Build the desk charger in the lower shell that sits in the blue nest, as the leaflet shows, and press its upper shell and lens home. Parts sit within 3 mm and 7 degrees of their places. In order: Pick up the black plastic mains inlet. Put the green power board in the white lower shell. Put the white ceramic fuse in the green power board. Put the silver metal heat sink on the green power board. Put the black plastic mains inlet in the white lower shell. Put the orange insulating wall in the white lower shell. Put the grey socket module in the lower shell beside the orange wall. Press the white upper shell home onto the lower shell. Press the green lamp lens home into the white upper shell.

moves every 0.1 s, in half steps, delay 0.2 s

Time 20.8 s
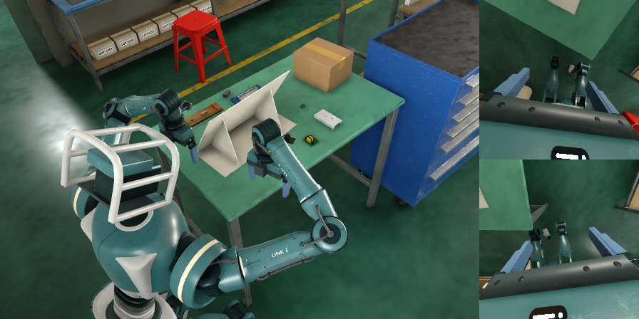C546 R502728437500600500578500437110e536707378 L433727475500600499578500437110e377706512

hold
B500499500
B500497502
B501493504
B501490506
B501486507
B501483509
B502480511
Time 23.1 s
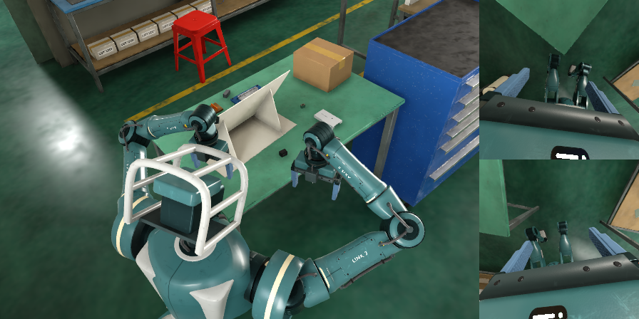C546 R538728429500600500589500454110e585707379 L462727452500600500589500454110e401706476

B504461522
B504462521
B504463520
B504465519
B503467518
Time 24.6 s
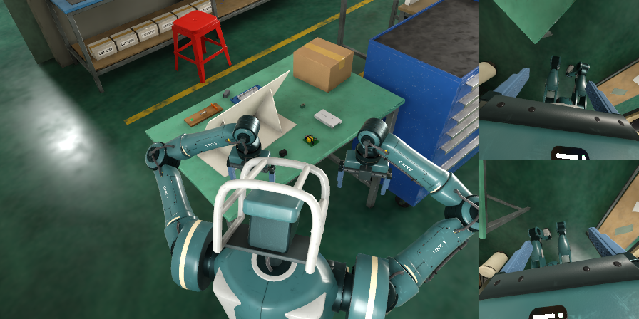C546 R570728429500600500596500471110e623707387 L491727438500600500596500471110e425706451

hold
hold
hold
hold
hold
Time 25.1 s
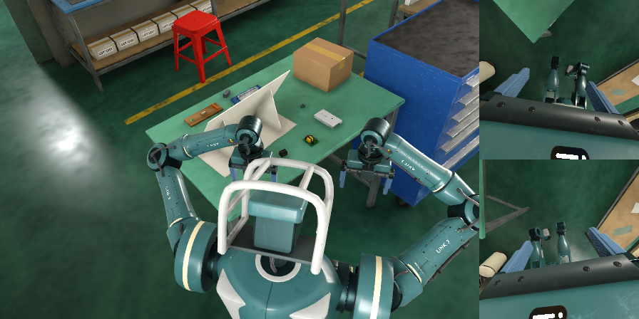C546 R570728429500600500596500471110e623707388 L491727438500600500596500471110e426706451

B501498502
B504496506
B507492510
B510489513
B512486517
B515483521
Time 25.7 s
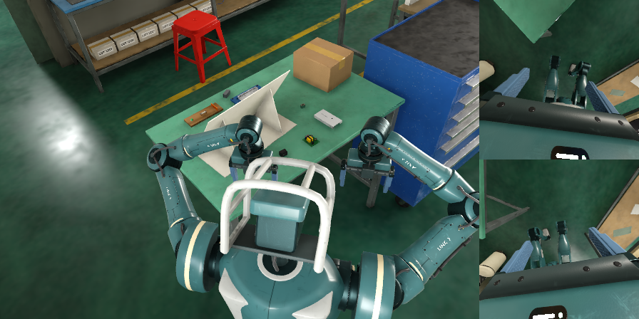C546 R571728431500600500596500473110e625707390 L492727439500600500596500472110e426706451

B517480525
B519478527
B522476530
B524473534
B527471537
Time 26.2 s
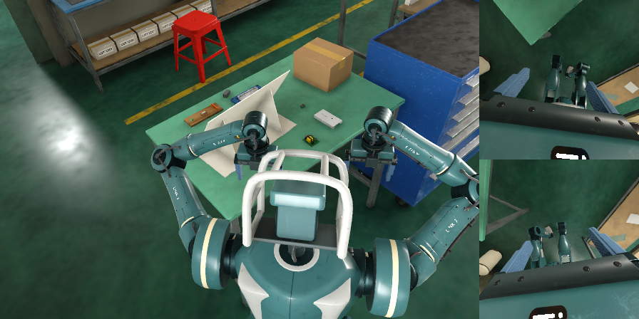C546 R576728441500600500598500480110e632707405 L496727443500600500598500480110e429706450

B528469540
B530467542
B531466543
B533464545
B534463547
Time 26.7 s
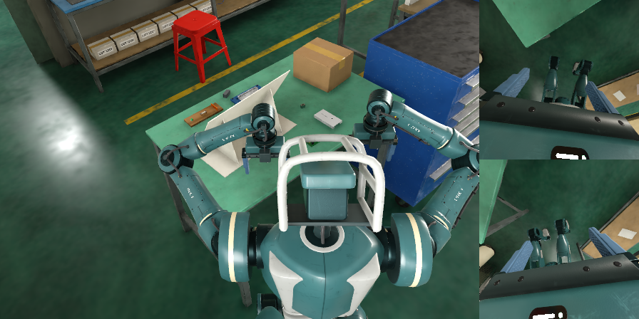C546 R582728462500600500600500495110e644707438 L503727451500600500600500495110e436706448

B535462549
B536461550
B536461550
B537461550
B537461551
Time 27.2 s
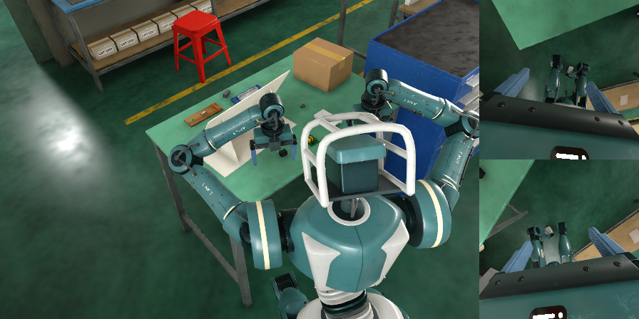C546 R585728487500600500599500513110e650707475 L509727463500600500599500513110e444706448

B537460551
B536460550
B536461549
B535463548
B534464547
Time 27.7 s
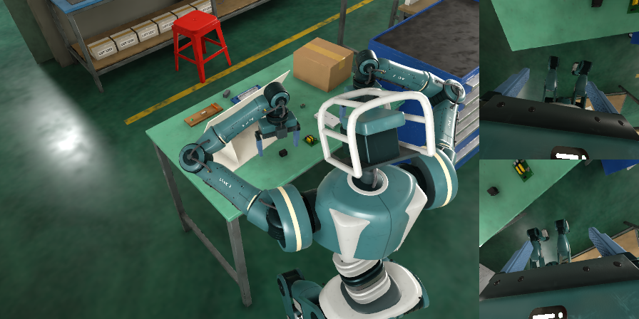C546 R583728513500600500595500531110e650707513 L513727476500600500595500531110e452706449

B532465545
B531466543
B530467541
B528469539
B525472536
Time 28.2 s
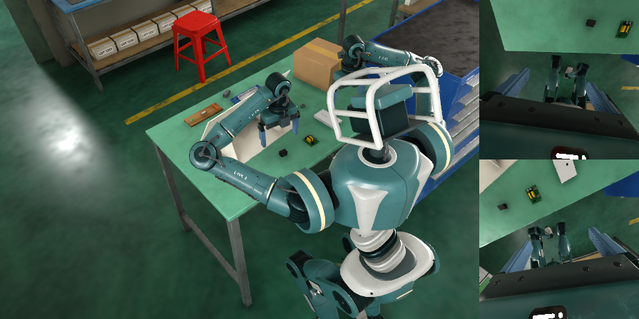C546 R578728536500600500589500546110e643707547 L514727488500600500589500546110e459706452

B523474533
B521476530
B519479527
B517481523
B514484520
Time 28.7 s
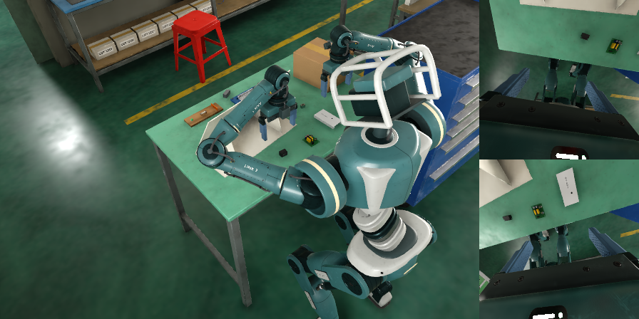C546 R572728551500600500583500556110e637707566 L514727496500600500583500556110e462706454

B511487516
B508490512
B506493508
B503497504
hold
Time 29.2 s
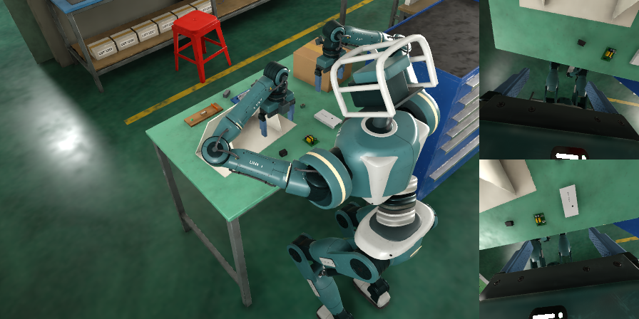C546 R567728560500600500579500561110e632707579 L514727501500600500579500561110e465706455

hold
hold
hold
hold
R491508492500500500493e497490498 L492502494
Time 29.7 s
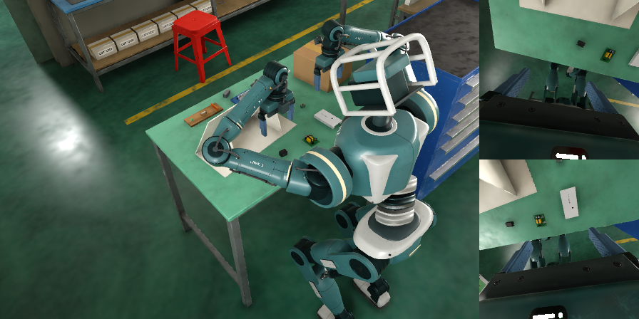C546 R567728561500600500579500562110e631707581 L514727502500600500579500562110e465706455

R478516483500502500486e491480496 L483504489e495496472
R459528467500504500500e477472494 L470504480e492492451
R446538458500506500490e462466491 L461506471e490490437
R441544452500506500500e455462488 L455508467e490496430
R442542453500506500494 L454510468e494498431
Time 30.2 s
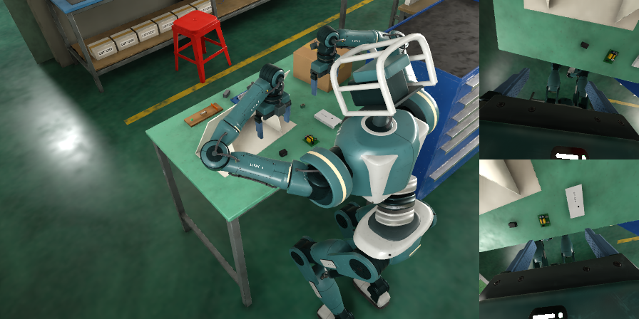C546 R561733556500600500580500560091e629704580 L509727499500600500579500562110e464705450

R442540453500506500500e442490489 L453510470e497500433
R439540454499506502493 L454508471e500498437
R439540454501506503500 L457508471e502498441
R439544454500506500493 L458508469e503502442
R438544453500508500500 L457508468
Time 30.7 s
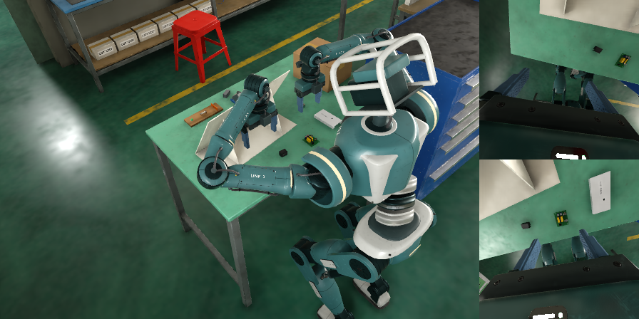C546 R545744544501600500583500556076e614698577 L497730490501600500579500562110e463705432

R438544453500508500493 L455506470
R441548455499506502500 L455508470
R446554458499504502493 L457510471
R453562466 L455510470
R459568475502502501494 L455510470
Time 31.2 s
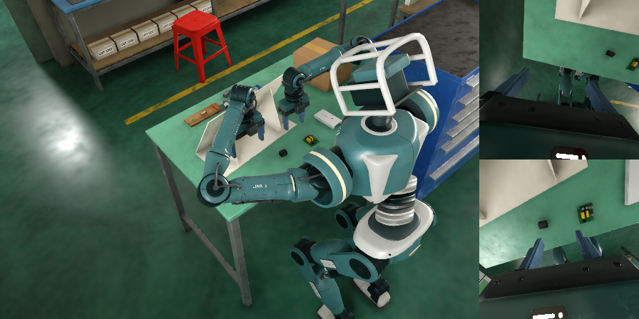C546 R530756532501600500586499550058e595702572 L486732482501600500579499561110e463708419

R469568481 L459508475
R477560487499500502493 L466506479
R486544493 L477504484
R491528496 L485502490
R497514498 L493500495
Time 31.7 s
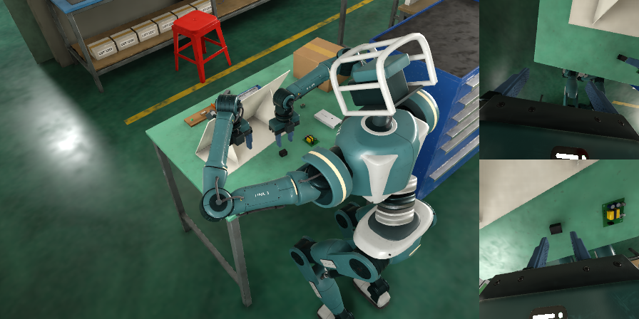C546 R521772527501600500587500550042e584710567 L476734476501600500579499562110e465713410

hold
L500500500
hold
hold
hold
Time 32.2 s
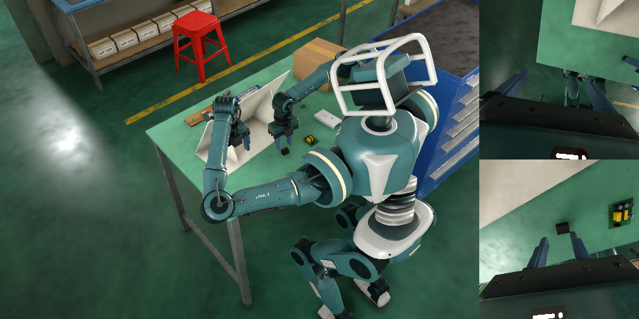C546 R520775526500600500587500550042e583712567 L475734475500600500579500562110e465713409

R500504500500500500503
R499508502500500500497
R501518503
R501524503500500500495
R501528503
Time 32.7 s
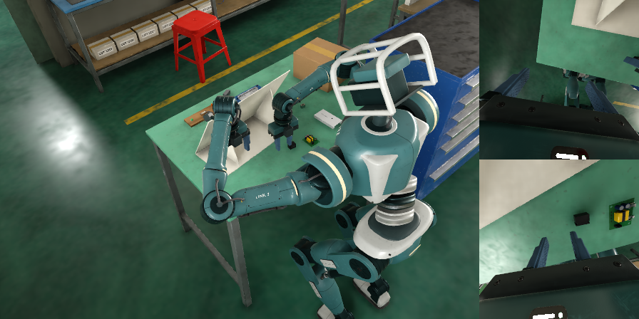C546 R520777526500600500587500550039e583713567 L475734475500600500579500562110e465713409

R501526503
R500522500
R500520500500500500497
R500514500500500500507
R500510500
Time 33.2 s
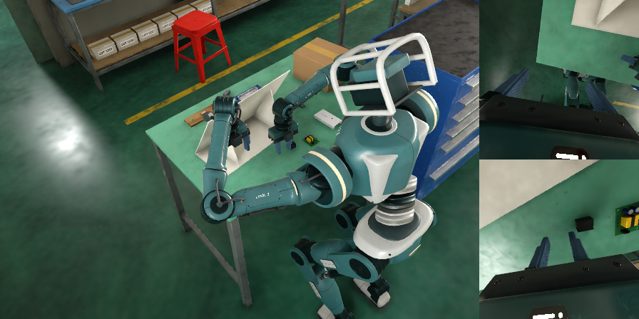C546 R520783527500600500587500550035e583717567 L475734475500600500579500562110e465713409

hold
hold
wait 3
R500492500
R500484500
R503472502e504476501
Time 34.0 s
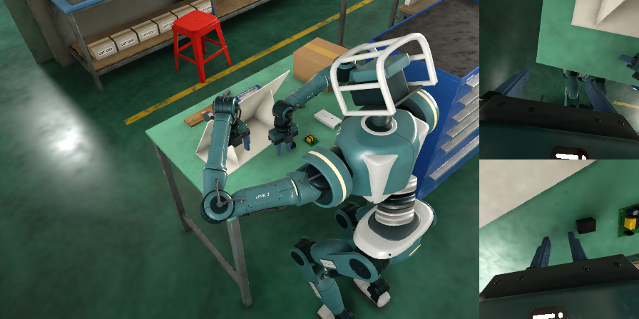C546 R520784527500600500587500550035e582717567 L475734475500600500579500562110e465713409

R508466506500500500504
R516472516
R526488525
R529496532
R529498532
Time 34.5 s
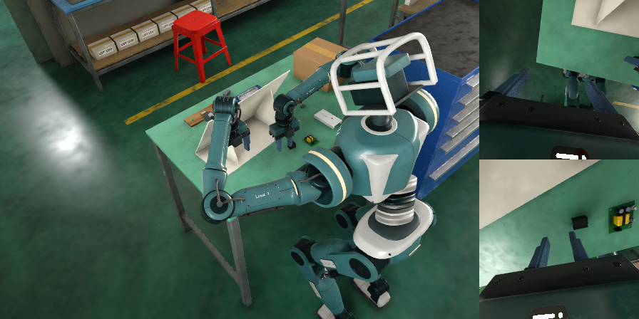C546 R522778528500600500587500550039e585713568 L475734475500600500579500562110e465713408

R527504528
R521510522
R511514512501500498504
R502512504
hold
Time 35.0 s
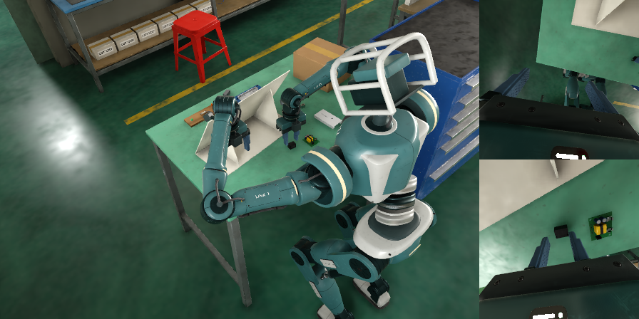C546 R529778536500600500587500550039e594713574 L475734475500600500579500562110e465713408

R500502500500500500497
hold
hold
hold
hold
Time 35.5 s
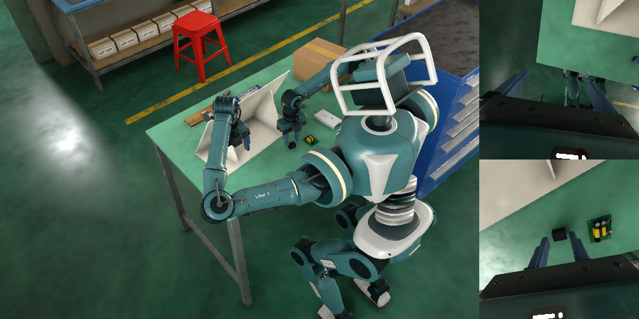C546 R529780536501600500587499550040e593714573 L475734475500600500579500562110e465713408

R500504500
R500508500500500500503
R503512499
R503514499500500500496
R503516499
R500514500500500500497
R500510500
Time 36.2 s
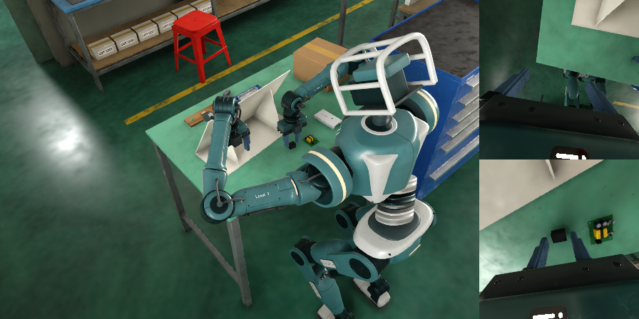C546 R530782536501600500587499550036e593715574 L475734475500600500579500562110e465713408

R500506500
hold
hold
hold
R500500500500500500465
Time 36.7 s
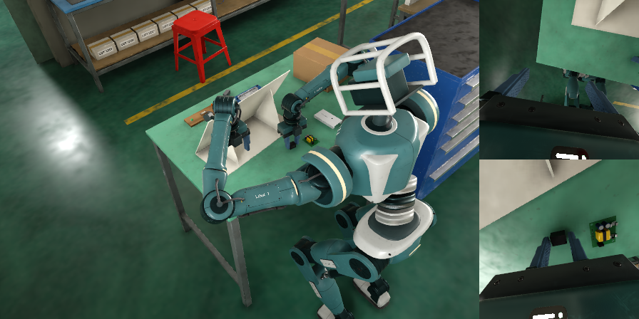C546 R530784536501600500587499550035e593716574 L475734475500600500579500562110e465713408

hold
hold
hold
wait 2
R499484502 L512504508500500500495
R499464502 L525510520500500500489
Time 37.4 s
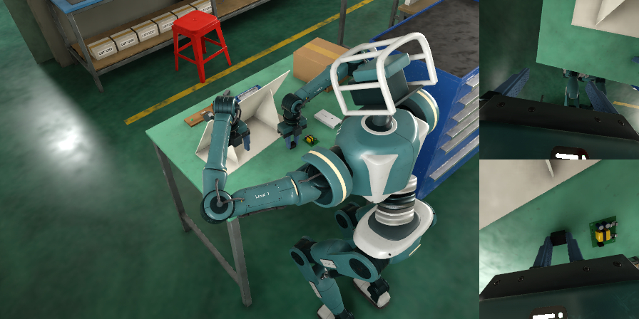C546 R530784536501600500587499550027e593716574 L475734475500600500579500562110e465713408

R499438502 L542516538500502500500
R502420504 L554522552500502500494e489484548
R510410510 L558524557
R524412514 L559524555500502500494
R544428520500504500500e550460512 L560522558
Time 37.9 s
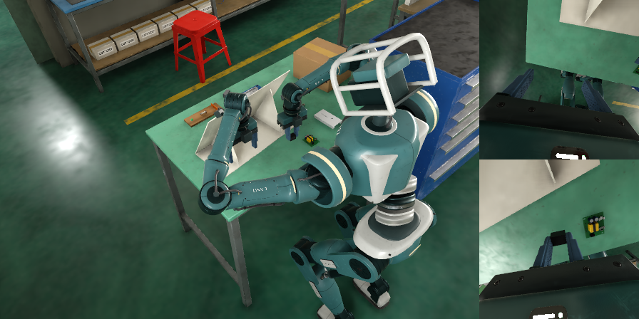C546 R531768537500600500587500550027e596708574 L485739485500600500579500561094e463710418

R563448528500508500500 L560522561501502498495
R576466535498512499500 L563522560
R582478539498512499500 L564524558500502500494
R583486542501510498500 L562524554e509488579
R584488543501510498500e595500509 L560524553500502500495
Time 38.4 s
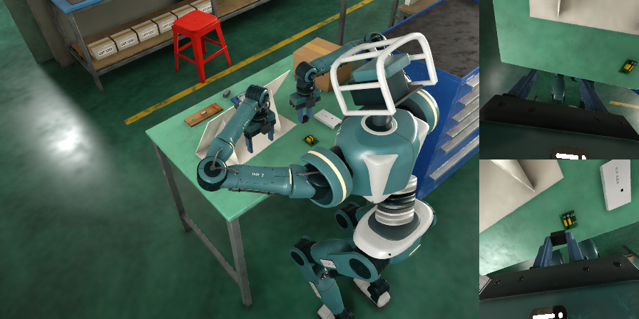C546 R545755544500600500590500544027e609702577 L500744499501600499580500560079e462708434

R584490543500510500500 L560522553
R583490542500510500500 L561520556503502499494
R583492542499510497500 L561522559
R583492542499512497500 L561522559501502498495
R584492543500510500500e596514481 L561520559
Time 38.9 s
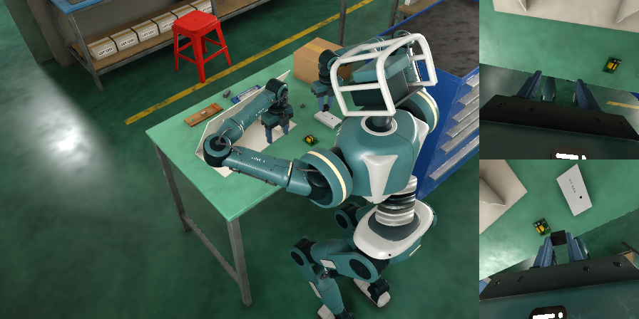C546 R566752555500600500593500536027e635704580 L516750513500600500581500558066e465705456

R584490543500510500500 L563520557500502500495
R586490544501510498500 L564524556500504500500
R586494544501510498500 L561530556502504501494
R587492543500510500500 L559536555e546508563
R587490540500510500500 L559542552501500498495
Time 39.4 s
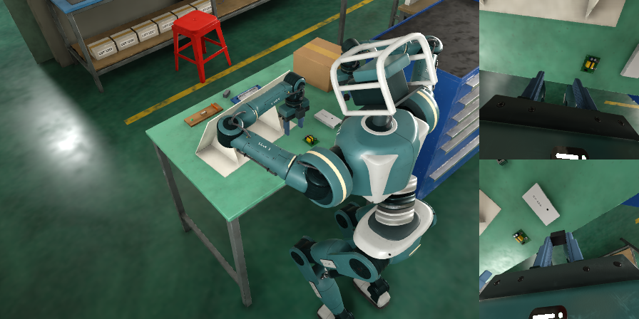C546 R589750566500600500596500527027e660709574 L532756528500600499582500557052e475706477

R586488541501512498500 L552552545
R583490542499510497500 L543560539501500498494
R575490539499510497500 L533564530
R565494532500508500500 L527556521502500501495
R546496524500506500500 L518542512
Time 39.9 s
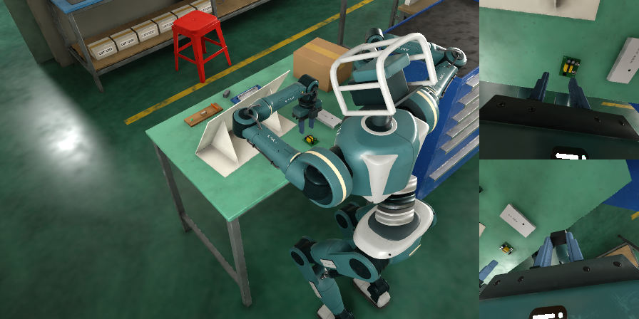C546 R613747578500600499599500517027e681718561 L546771541501600499583500556039e488713493

R529496515 L512526508
R513498506501502498500 L504512505
L502504501
hold
R500500500
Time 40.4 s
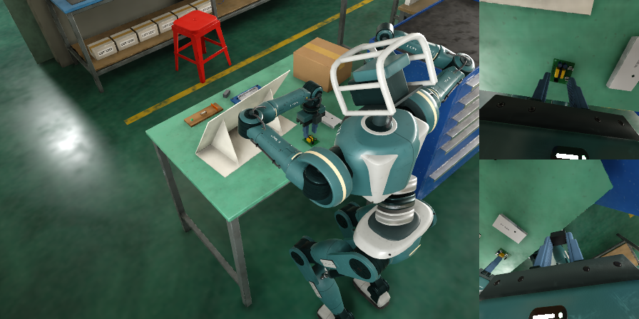C546 R620747581500600500599500514027e685720558 L549777543500600500583500557034e491716496

L500500500500500500503
L499504502
L501508503500500500494
L501514503
L502516501
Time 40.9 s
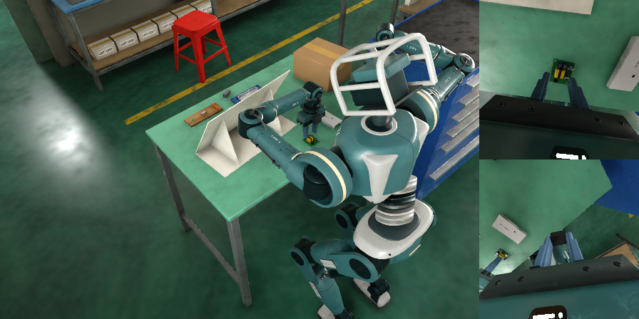C546 R620747581501600500599499514027e685720558 L549778543500600500583500557036e491716496

L500520500
L500520500500500500497
L499520502500500500507
L499516502
L500512500
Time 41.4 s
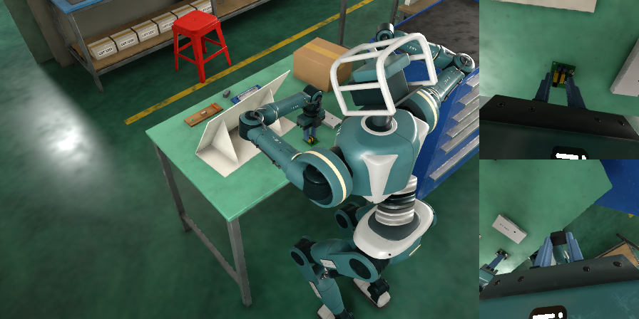C546 R620747581501600500599499514027e685720558 L549783543500600500583500556028e491719496

L500506500
hold
L500500500500500500503
hold
L500500500500500500496
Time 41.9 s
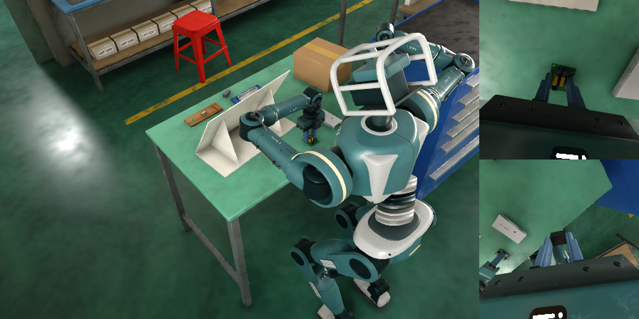C546 R620747581501600500599499514027e685720558 L549785543500600500583500556031e491720497

L500500500500500500469
hold
hold
hold
hold
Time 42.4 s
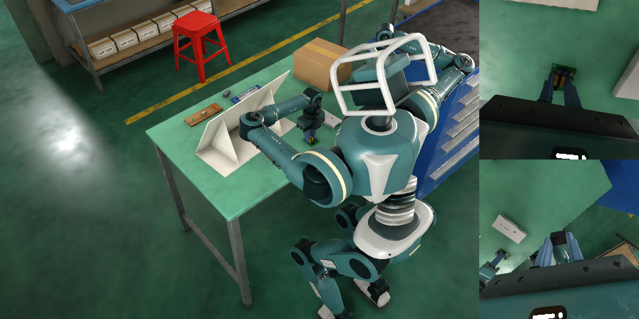C546 R620747581501600500599499514027e685720558 L549785543500600500583500556019e491720497

hold
L500488500
L499474502
L497452498
L495438494
L489438485500496500500
L481448478500490500500
L478464473498478499500
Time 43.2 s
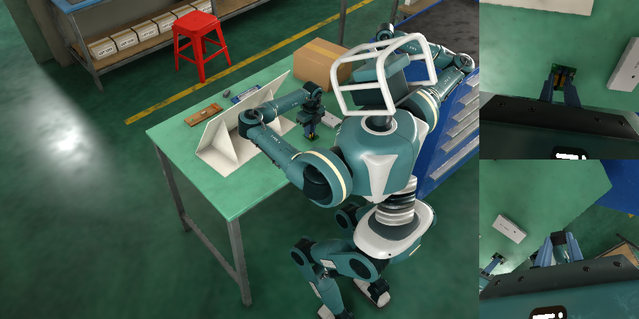C546 R620747581501600500599499514027e685720558 L548774543500600500582500557019e490714495

L476476471498470499500
L474482468500468500500e473480469
L471482461500466500500
L469482457500466500500
L468482459500466500500
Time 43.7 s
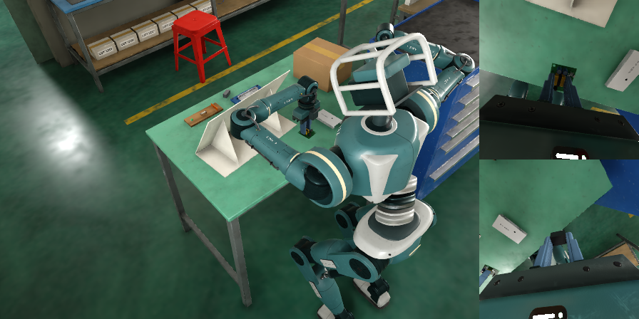C546 R620747581501600500599500514027e685720558 L543767536501600500570500571019e484710489

L468482459497468501500
L468484461497468501500
L466484457500466500500
L464484456500466500500
L464482456500466500500
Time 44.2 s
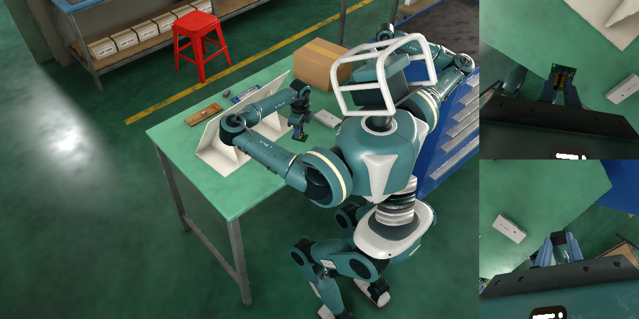C546 R620747581500600500599500514027e685720558 L534762524500600500543500590019e474706476

L465482459500466500500
L466484457500468500500
L466484457497468501500e481486446
L471484461497470501500
L477486467500474500500
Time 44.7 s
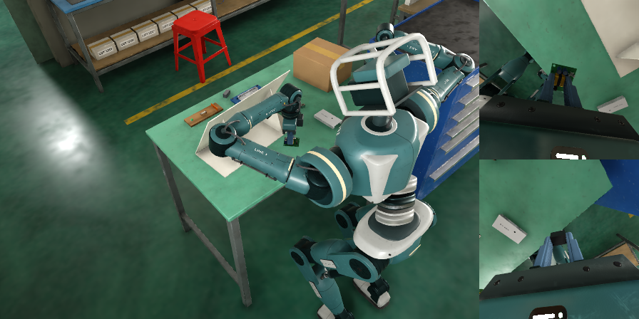C546 R620747581500600500599500514027e685720558 L525757513501600501513499599019e468703461

L484488477500482500500
L489492485500490500500
hold
L498500499500498500500
hold
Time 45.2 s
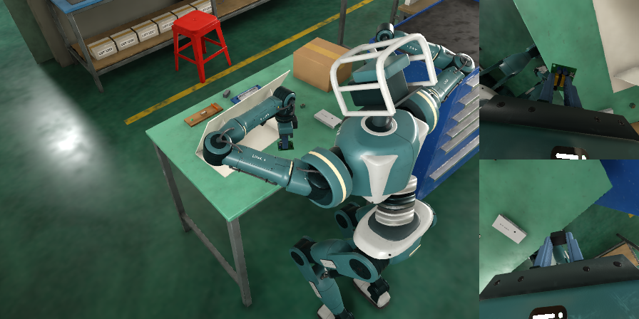C546 R620747581501600500599499514027e685720558 L520754507501600500496500600019e466702454

L500500500
hold
B498502498
B496505494
B492508490
B489511486
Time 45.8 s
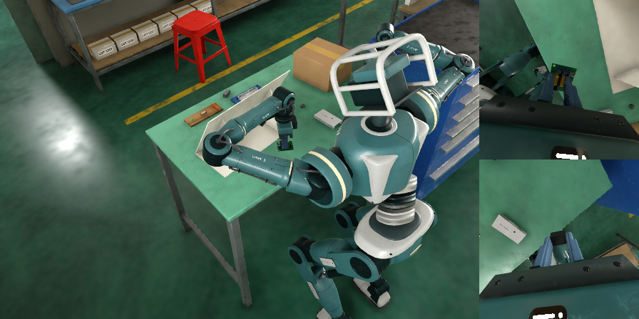C546 R620747580501600500599499513027e685720556 L520754506501600500496500600019e465702454

B486514481
B483518477
B481521473
B478524470
B475527466
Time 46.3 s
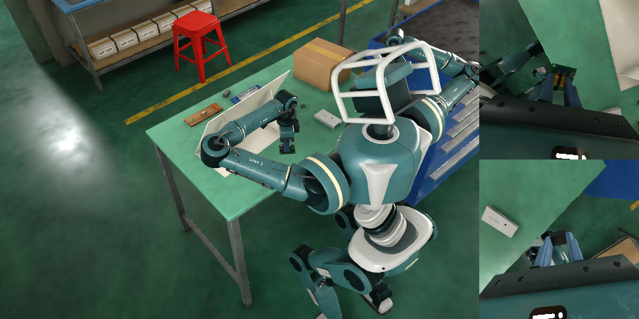C546 R626747569500600500600500507027e689720543 L522754501501600500502500600019e464702452

B473530463
B471532460
B469534457
B467536455
B466538453
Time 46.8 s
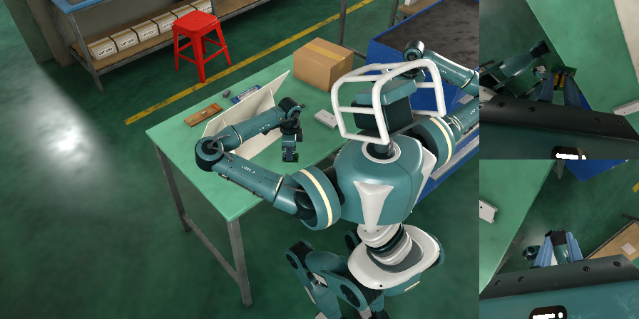C546 R637747540500600500600500492027e696720503 L524754489501600500517500599019e459702448

B465540450
B464541449
B463542448
B462542447
B462542447
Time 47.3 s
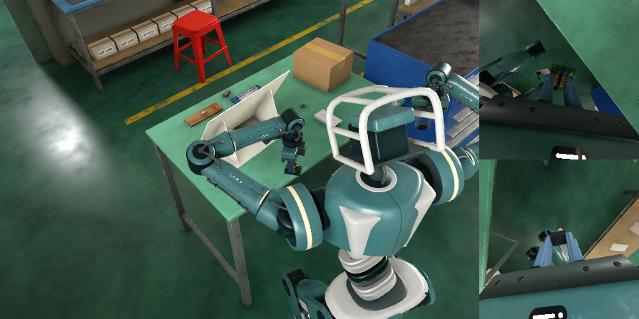C546 R645747503500600500597500475027e696720456 L524754473501600500535500594019e453702445

B461543446
B462544446
B463543447
B463542448
B464540450
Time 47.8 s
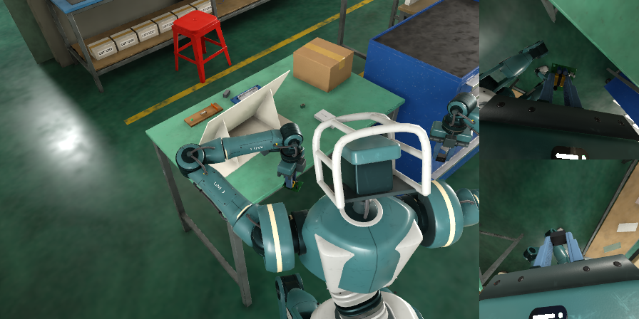C546 R645747463500600500590500456027e686720407 L521754457501600500552500585019e446702443

B465539452
B466538453
B468535455
B470533458
B471531461
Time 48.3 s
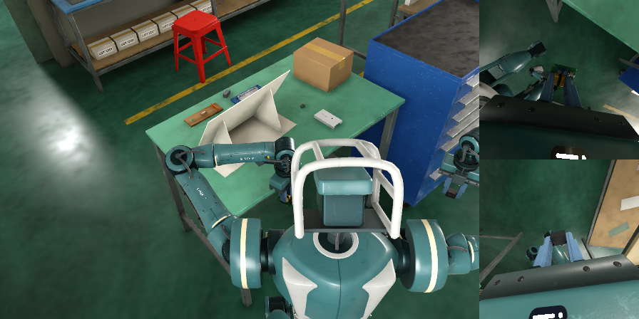C546 R639747430500600500582500443027e673720372 L515754444501600500565500576019e440702442

B473529464
B476526466
B479523470
B481521474
B484517478
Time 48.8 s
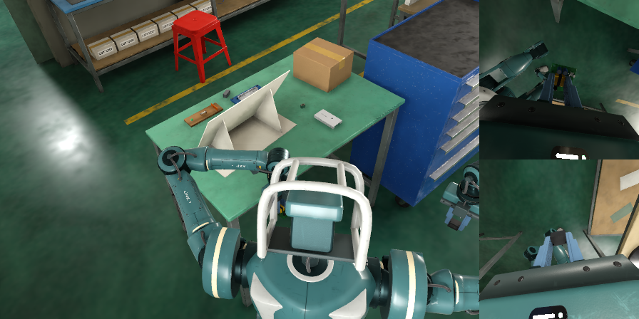C546 R631747403500600500573500432027e656720340 L510754434501600500575500567019e435702442

B487514482
B490510486
B492507491
B496504495
hold
